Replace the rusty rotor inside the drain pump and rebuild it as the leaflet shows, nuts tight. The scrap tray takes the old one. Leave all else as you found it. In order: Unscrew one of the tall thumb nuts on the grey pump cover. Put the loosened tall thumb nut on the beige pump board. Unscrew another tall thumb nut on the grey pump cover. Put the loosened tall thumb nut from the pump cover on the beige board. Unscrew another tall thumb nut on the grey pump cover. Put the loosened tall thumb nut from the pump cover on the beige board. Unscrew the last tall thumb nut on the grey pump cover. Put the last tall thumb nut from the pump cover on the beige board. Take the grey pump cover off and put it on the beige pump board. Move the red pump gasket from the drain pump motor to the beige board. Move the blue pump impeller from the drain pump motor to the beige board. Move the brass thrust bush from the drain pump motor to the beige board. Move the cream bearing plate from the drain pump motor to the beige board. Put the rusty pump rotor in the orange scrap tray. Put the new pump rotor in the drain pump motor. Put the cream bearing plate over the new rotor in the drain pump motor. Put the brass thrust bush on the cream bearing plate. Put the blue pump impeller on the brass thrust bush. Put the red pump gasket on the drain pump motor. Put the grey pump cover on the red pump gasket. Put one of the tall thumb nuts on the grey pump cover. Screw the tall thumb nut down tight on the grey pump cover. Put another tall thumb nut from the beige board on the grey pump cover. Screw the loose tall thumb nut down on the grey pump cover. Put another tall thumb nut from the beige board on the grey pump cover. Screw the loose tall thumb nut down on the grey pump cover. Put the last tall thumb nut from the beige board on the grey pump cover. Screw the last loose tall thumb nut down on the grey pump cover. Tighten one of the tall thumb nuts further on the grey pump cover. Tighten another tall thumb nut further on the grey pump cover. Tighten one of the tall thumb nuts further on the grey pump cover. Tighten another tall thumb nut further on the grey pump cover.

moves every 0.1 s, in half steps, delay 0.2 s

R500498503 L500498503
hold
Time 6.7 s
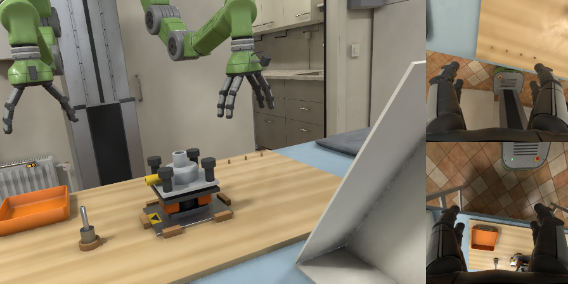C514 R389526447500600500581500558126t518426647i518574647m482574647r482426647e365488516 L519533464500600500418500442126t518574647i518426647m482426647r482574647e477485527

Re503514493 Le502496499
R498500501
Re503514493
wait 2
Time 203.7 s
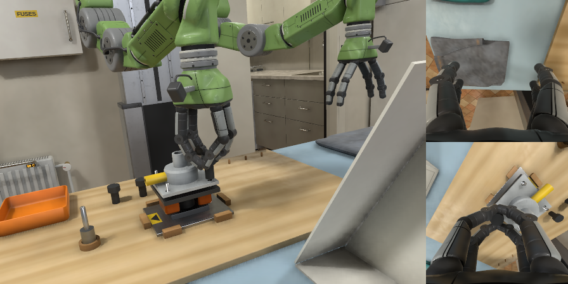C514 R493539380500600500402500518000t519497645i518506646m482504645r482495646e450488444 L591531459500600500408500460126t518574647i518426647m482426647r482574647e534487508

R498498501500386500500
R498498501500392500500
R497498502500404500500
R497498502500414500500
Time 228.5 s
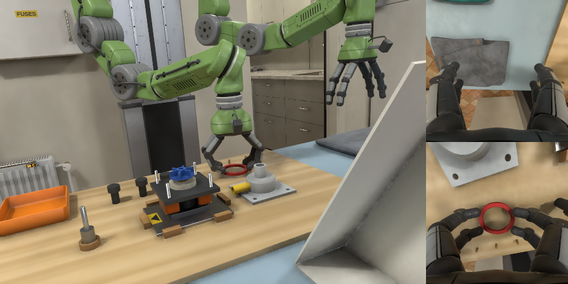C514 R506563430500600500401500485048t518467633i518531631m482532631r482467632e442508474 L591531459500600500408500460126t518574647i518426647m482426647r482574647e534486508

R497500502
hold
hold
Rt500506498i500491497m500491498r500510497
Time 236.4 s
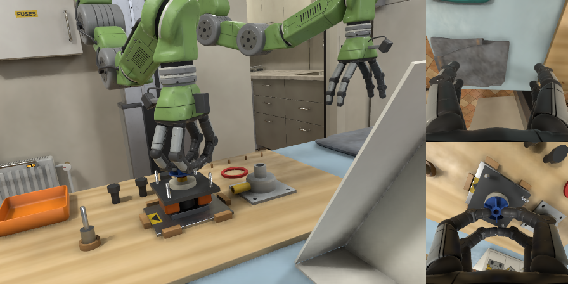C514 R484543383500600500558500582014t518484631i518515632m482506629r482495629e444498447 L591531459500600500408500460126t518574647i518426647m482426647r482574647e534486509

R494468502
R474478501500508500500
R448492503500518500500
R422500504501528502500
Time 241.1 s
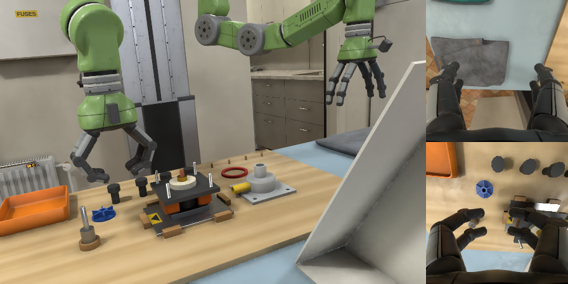C514 R457542384500600500583501556037t518473630i518527630m482526630r482474630e433503451 L590530459500600500408500460126t518574647i518426647m482426647r482574647e534486508

R580492499502474499500
R566498500500478497500
R549502500499482498500
R532508500499488498500
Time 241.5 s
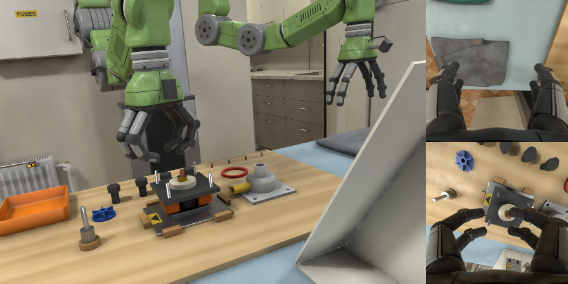C514 R479537383499600500568500574037t518473630i518527630m482526630r482474630e442498447 L591531459500600500408500460126t518574647i518426647m482426647r482574647e534486508

R516510501499494498500
R506504501499498498500 L497498502
hold
R497498502
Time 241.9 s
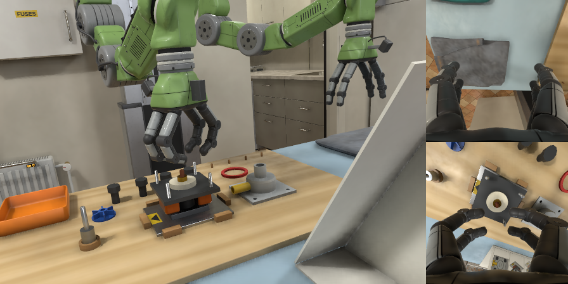C514 R484539383499600500563501578037t518473630i518527630m482526630r482474630e445497446 L591531459500600500408500460126t518574647i518426647m482426647r482574647e534486509

hold
R496508501t500502500i500499500m500499500r500501500
R496524501t500505498i500492497m500492497r500508497
R497532502t500502500i500498500m500498500r500502500
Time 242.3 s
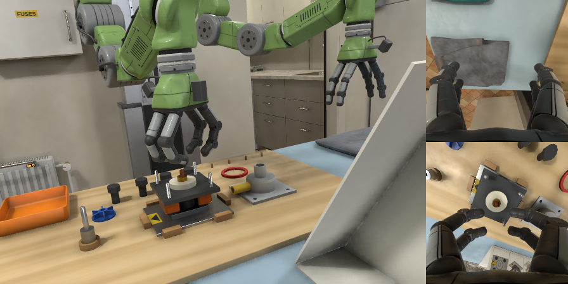C514 R484539383500600500563500578037t518473630i518527630m482526630r482474630e445497446 L590530459500600500408500460126t518574647i518426647m482426647r482574647e534486509

R497530502t500503499i500495499m500495499r500505499
R497524502t500509497i500486495m500487495r500513495
R498518501t500499501i500499501m500499501r500501501
R498512501t500504499i500492498m500492498r500508498
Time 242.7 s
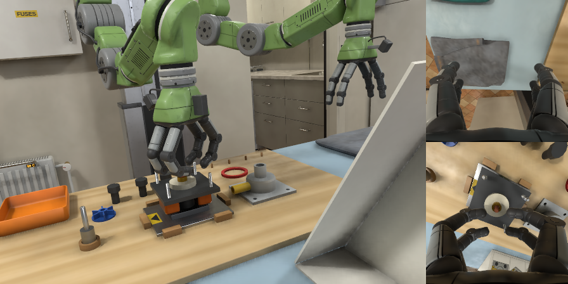C514 R483546383500600500563500578028t518477629i518522629m482521629r482479629e444499447 L591531459500600500408500460126t518574647i518426647m482426647r482574647e534486509

R498508501t500496503i500508504m500508504r500492504
R497504502t500498501i500506502
hold
hold
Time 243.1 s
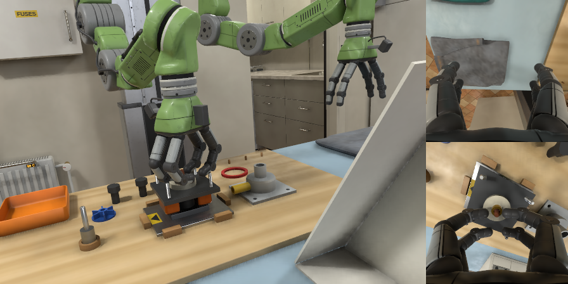C514 R484549383500600500563500578021t518480630i518517629m482517629r482483629e444499448 L590531459500600500408500460126t518574647i518426647m482426647r482574647e534486509

R498498501r500499500
hold
Rt500507500i500495500m500495500r500505500
Rt500506500
Rm500495500r500505500
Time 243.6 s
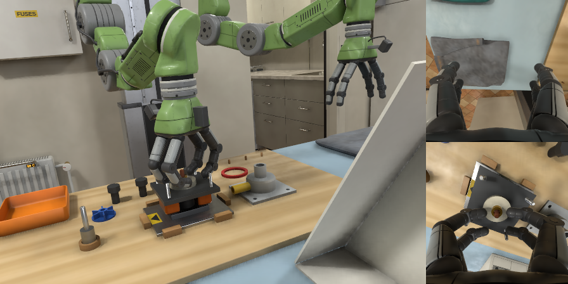C514 R483549383500600500563500578027t518479630i518522630m482522631r482478631e444499448 L590531459500600500408500460126t518574647i518426647m482426647r482574647e534486509

Rt500502500i500495500m500495500r500505500
Ri500495500m500495500r500505500
Rt500502500m500495500r500505500
Rt500503500i500495500m500495500r500505500
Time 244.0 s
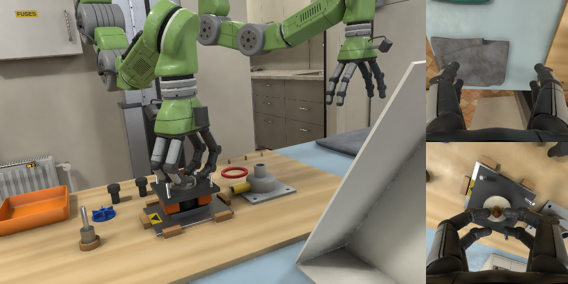C514 R483549383500600500563500578015t518484630i518515630m482515631r482485631e444499448 L590531459500600500408500460126t518574647i518426647m482426647r482574647e534486509

Rt500499500i500501500m500495500r500505500
Ri500501500m500495500r500505500
Rm500495500r500505500
Rm500495500r500505500
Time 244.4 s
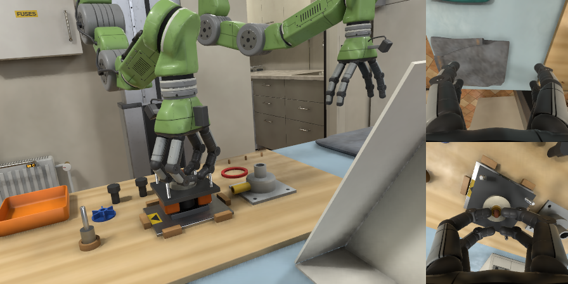C514 R484549383500600500563500578015t518484631i518515631m482510631r482490631e444499448 L590531459500600500408500460126t518574647i518426647m482426647r482574647e534486509

Rt500504499i500496498m500497498r500503498
Rt500509496i500488494m500490493r500510493
Rt500514493i500481489m500483487r500517487
Rt500510495i500485492m500487491r500513491
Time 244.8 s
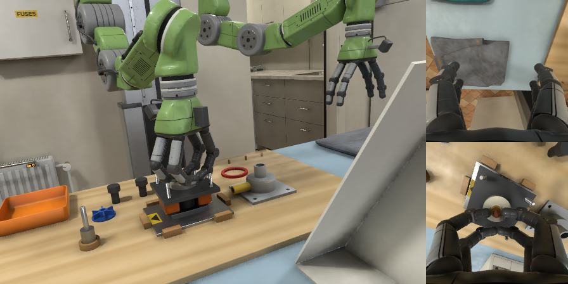C514 R484549383500600500563500578012t518486630i518513630m482506629r482494629e444499448 L590531459500600500408500460126t518574647i518426647m482426647r482574647e534486509

Rt500511494i500484491m500486491r500514491
R498496501i500483491m500485491r500515491
R498492501t500512493i500482490m500485490r500515490
R498488501i500481488m500484489r500516489
R497482502
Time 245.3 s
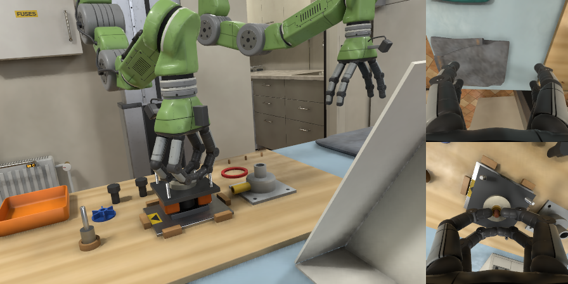C514 R484548382500600500563500578011t518486631i518513631m482506630r482494630e444499447 L590531459500600500408500460126t518574647i518426647m482426647r482574647e534486509

R497476502t500513491i500480487m500483488r500518488
R497472502
R497466502
R490466510500502500500
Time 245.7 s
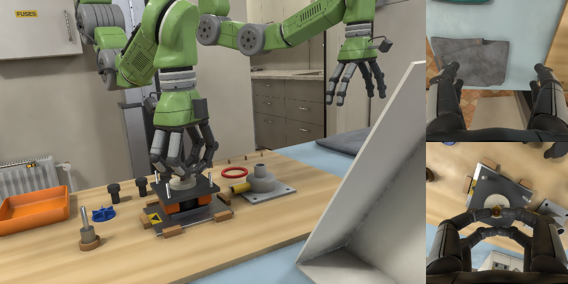C514 R483544383500600500563500578011t518486631i518513631m482505629r482495629e444498447 L590531459500600500408500460126t518574647i518426647m482426647r482574647e534486509

R477470523500506500500
R459478542501514502500
R438490561501522502500
R424504576502526499500
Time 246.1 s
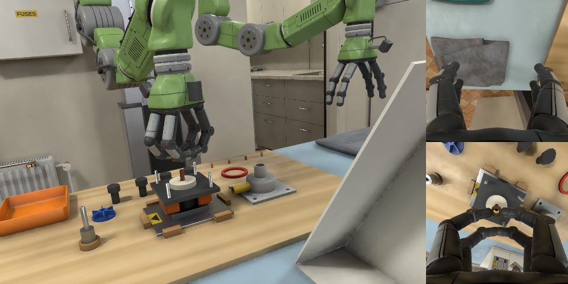C514 R479537387500600499567501574011t518486631i518513631m482505629r482495629e441500451 L591531459500600500408500460126t518574647i518426647m482426647r482574647e534486509

R418514585502528499500
R417524586503530500500
R418536585502530503500
R424544579502528503500
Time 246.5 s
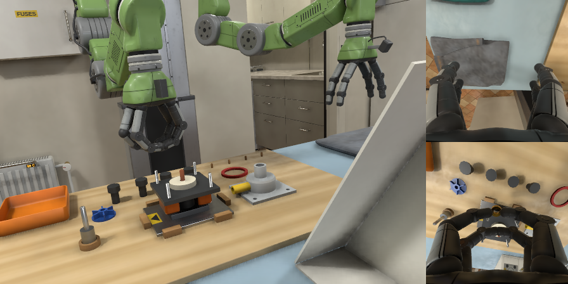C514 R464539403501600499579500561011t518486631i518513631m482505629r482495629e428506469 L590530459500600500408500460126t518574647i518426647m482426647r482574647e534486509

R431546569503524500500
R447552553503518500500
R468562530501512502500
R483560514
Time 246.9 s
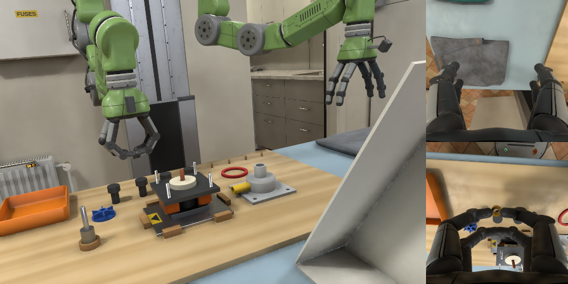C514 R449548418501600499590500544011t518486631i518513631m482505629r482495629e419513486 L590531459500600500408500460126t518574647i518426647m482426647r482574647e534486508

R495550506
R498538504
R498526501
R498518501
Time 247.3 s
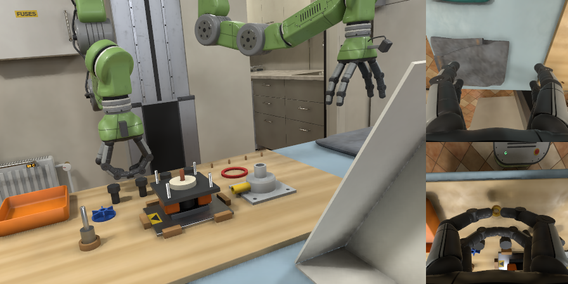C514 R446561421500600500591500541011t518486631i518513631m482505629r482495629e417516491 L590531459500600500408500460126t518574647i518426647m482426647r482574647e534486508

R500512503
R498508501
R498504501
hold
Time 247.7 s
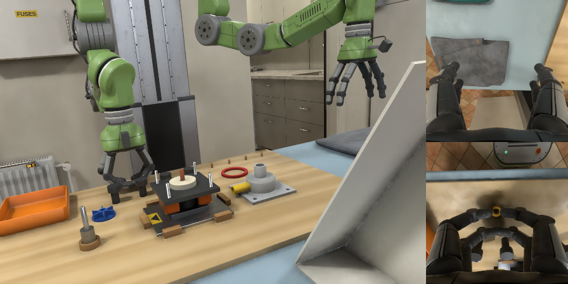C514 R446564421500600500591500541011t518486631i518513631m482505629r482495629e417516491 L590530459500600500408500460126t518574647i518426647m482426647r482574647e534486508

hold
Rt500507495i500489494m500491494r500509494
Rt500501500i500499500m500499500r500501500
Rt500499500i500501500m500501500r500499500
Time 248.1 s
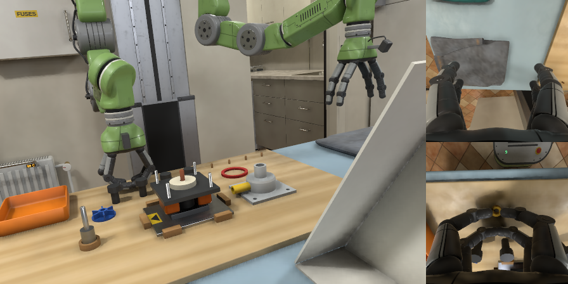C514 R446564421500600500591500541011t518486631i518513631m482505629r482495630e417516491 L590531459500600500408500460126t518574647i518426647m482426647r482574647e534486508

Rt500498500i500502500m500501500r500499500
R497500502t500497500i500503500m500502499r500498499
Rt500496500i500504500m500502499r500498499
Rt500493500i500508500m500512500r500488500
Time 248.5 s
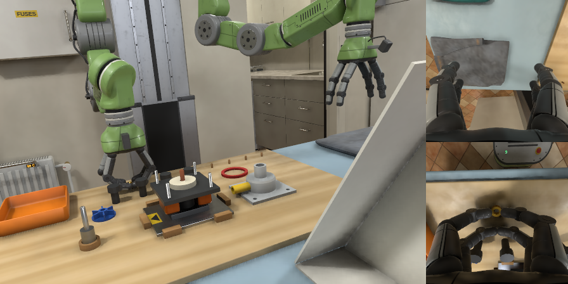C514 R445565421500600500591500541015t518484631i518515631m482508629r482493630e417516491 L590531459500600500408500460126t518574647i518426647m482426647r482574647e534486508

Rt500489501i500513500m500517501r500482501
Rt500485502i500516502m500521501r500479501
Rt500487504i500515505m500518504r500482504
Rt500493502i500509503
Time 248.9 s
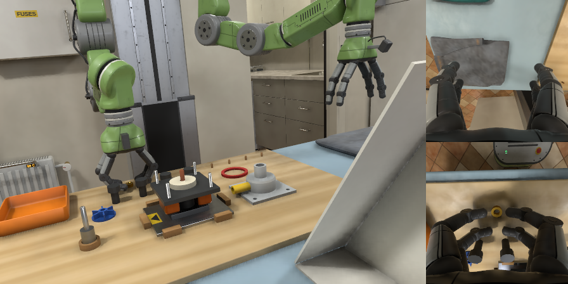C514 R445565421500600500591500541037t518473632i518526631m482522630r482477630e417516491 L590530459500600500408500460126t518574647i518426647m482426647r482574647e534486508

Ri500503501
hold
Rr500499500
hold
hold
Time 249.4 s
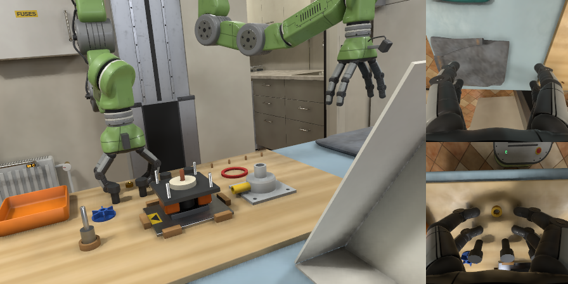C514 R445564421500600500591500541052t519466634i518534634m482534634r482466634e417516491 L590530459500600500408500460126t518574647i518426647m482426647r482574647e534486508

R498498501
R498496501
R498490501
R498484501
R498476501
R498470501
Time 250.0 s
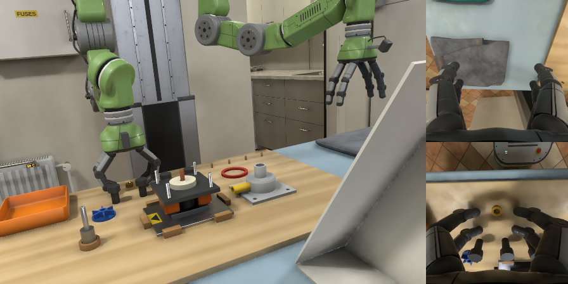C514 R445563421500600500591500541052t519466634i518534634m482534634r482466634e417516491 L590530459500600500408500460126t518574647i518426647m482426647r482574647e534486508

R500460500
R500450500
R514444485
R537442462
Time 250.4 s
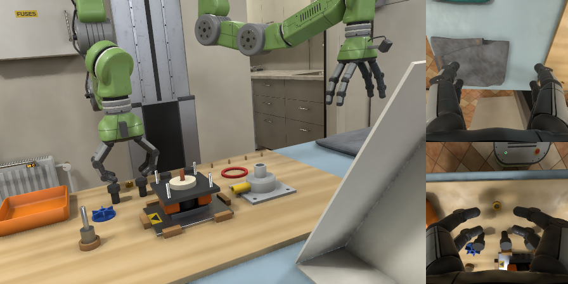C514 R446555421500600499591500541052t519466634i518534634m482534634r482466634e418515489 L590530459500600500408500460126t518574647i518426647m482426647r482574647e534486508

R556444441
R568450430
R573458423
R576468424
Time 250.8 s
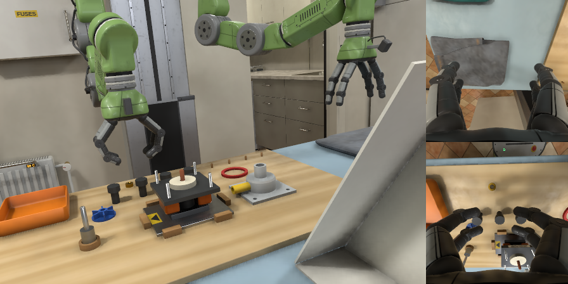C514 R455543411499600500591501541052t519466634i518534634m482534634r482466634e425508474 L590530459500600500408500460126t518574647i518426647m482426647r482574647e534486508

R572478429
R565486436
R554494445
R544502454
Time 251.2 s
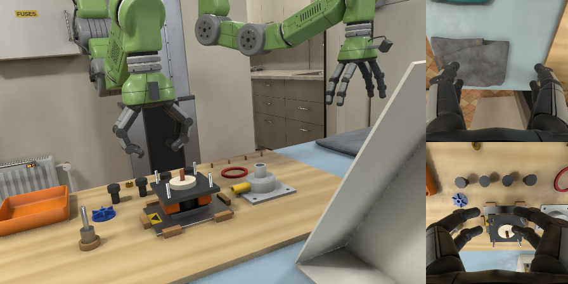C514 R473537393499600501591501541052t519466634i518534634m482534634r482466634e437501456 L591531459500600500408500460126t518574647i518426647m482426647r482574647e534486509

R530510469
R516518484
R504518495
R499510498
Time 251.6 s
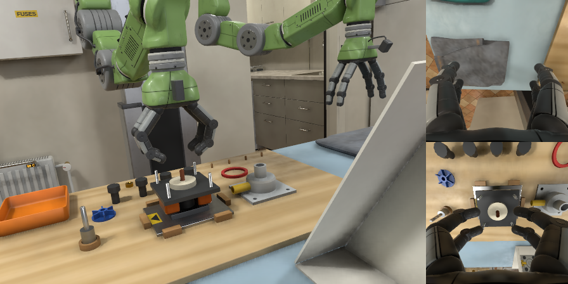C514 R480539386499600501591501541052t519466634i518534634m482534634r482466634e442499449 L591531459500600500408500460126t518574647i518426647m482426647r482574647e534486509

hold
hold
hold
R495516503
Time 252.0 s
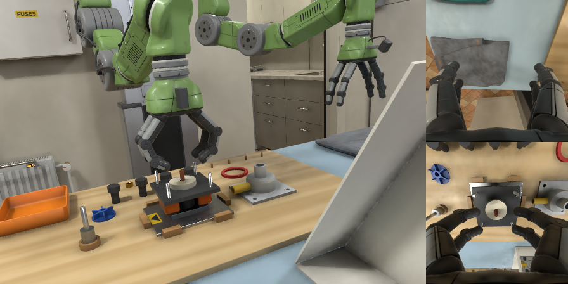C514 R481541385500600500591500541052t519466634i518534634m482534634r482466634e442499449 L590530459500600500408500460126t518574647i518426647m482426647r482574647e534486509

R495534503
R495536503
R497530502
R497522502
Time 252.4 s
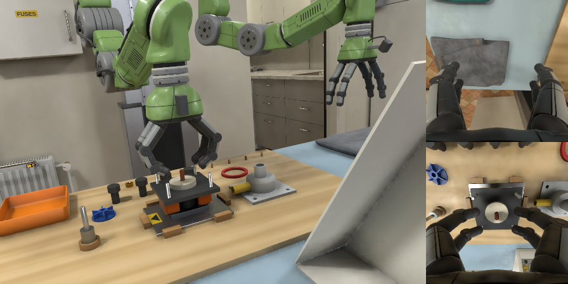C514 R480546385500600500591500541052t519466634i518534634m482534634r482466634e442501450 L591531459500600500408500460126t518574647i518426647m482426647r482574647e534486509

R497516502
R497512502
R497508502
hold
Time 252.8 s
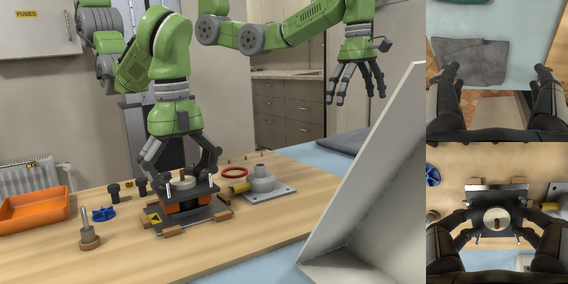C514 R480551386500600500591500541052t519466634i518534634m482534634r482466634e441502451 L590531459500600500408500460126t518574647i518426647m482426647r482574647e534486509

hold
Ri500501500m500501500
Rr500499500
Rt500502498i500498497m500498497r500502497
Rt500505497i500495497m500495497r500505497
R498502501
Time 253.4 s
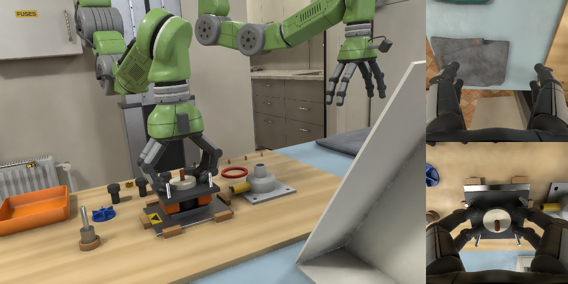C514 R480551385500600500591500541052t518466633i518534633m482534633r482466633e441502451 L590531459500600500408500460126t518574647i518426647m482426647r482574647e534486509

Ri500495499m500496499r500504499
Ri500495500m500495500r500505500
Rt500501500i500495500m500495500r500505500
Rt500505500i500495500m500495500r500505500
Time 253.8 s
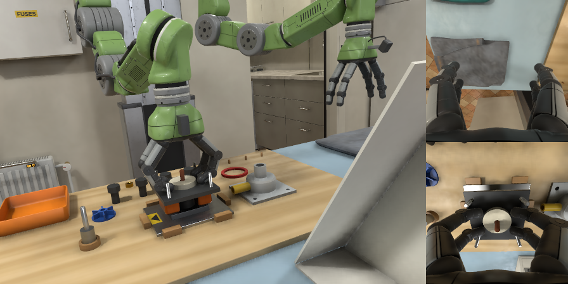C514 R480552385500600500591500541041t518471631i518528630m482528631r482472631e441502451 L591531459500600500408500460126t518574647i518426647m482426647r482574647e534486509

Rt500505500i500495500m500495500r500505500
Ri500495500m500495500r500505500
Rt500503500i500501500m500500499r500500499
Rt500498500i500499500m500499500r500501500
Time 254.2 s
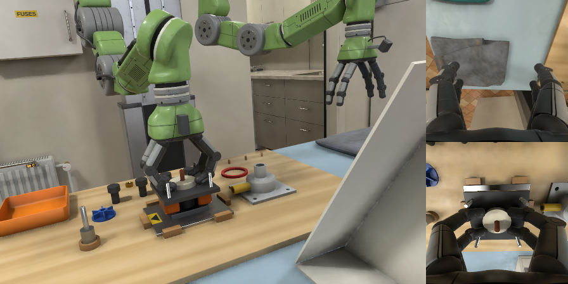C514 R480552385500600500591500541032t518475631i518524631m482524631r482476631e441502451 L590531459500600500408500460126t518574647i518426647m482426647r482574647e534486509

R497496502t500502498i500492496m500492496r500508496
R497492502t500508496i500483492m500484493r500516493
R497488502t500512495i500480490m500480490r500520490
R496482501t500511495r500521490
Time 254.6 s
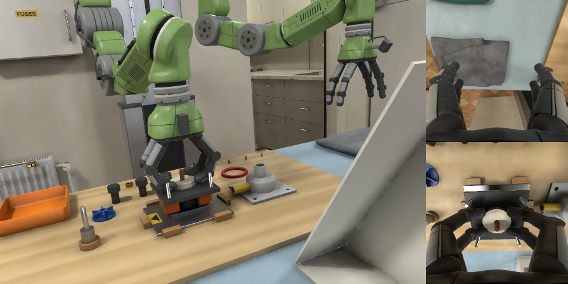C514 R480551386500600500591500541032t519475630i518523630m482523630r482476631e441502451 L591531459500600500408500460126t518574647i518426647m482426647r482574647e534486509

R496478501
R498472501r500521489
R498466501
R498462504
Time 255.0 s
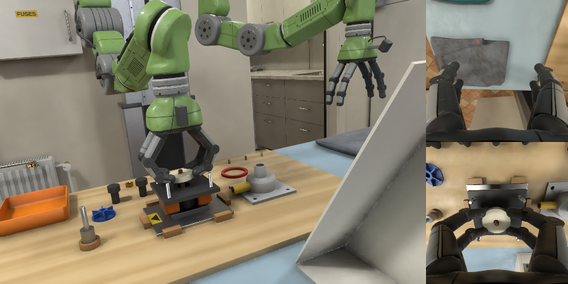C514 R480547386500600500591500541031t519476630i518523630m482522630r482476631e441501450 L590530459500600500408500460126t518574647i518426647m482426647r482574647e534486509

R496458515
R494462536
R487478568t500513494i500479489m500480490r500523488
R480498595
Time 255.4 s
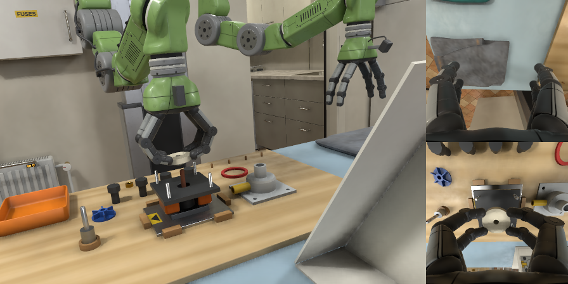C514 R479538389500600499591500541031t519476630i518523630m482522630r482476631e441500452 L591531459500600500408500460126t518574647i518426647m482426647r482574647e534486509

R479514608t499513493
R479526613
R478536611
R480542603
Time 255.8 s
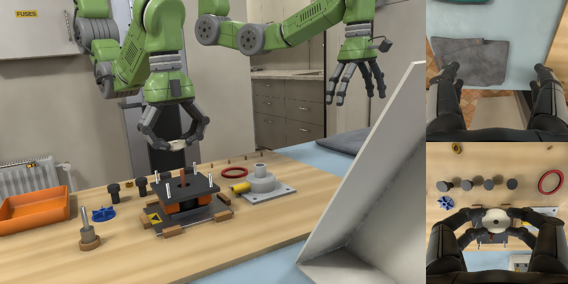C514 R475541414500600499591500541032t518475631i518523631m482523631r482476631e433507470 L590530460500600500408500460126t518574647i518426647m482426647r482574647e534486509

R482544592
R484548578
R488554553
R492554533
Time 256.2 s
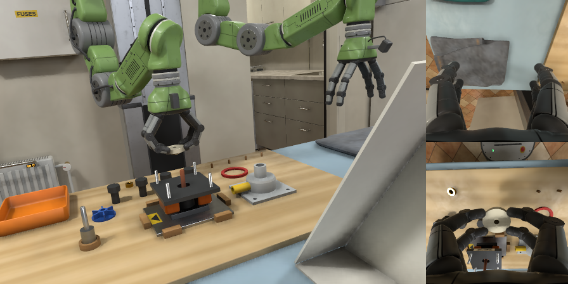C514 R472551433500600499591501541032t518475631i518523631m482523631r482476631e423514485 L590531459500600500408500460126t518574647i518426647m482426647r482574647e534486508

R496546518
R497536510
R498526504
R497518502
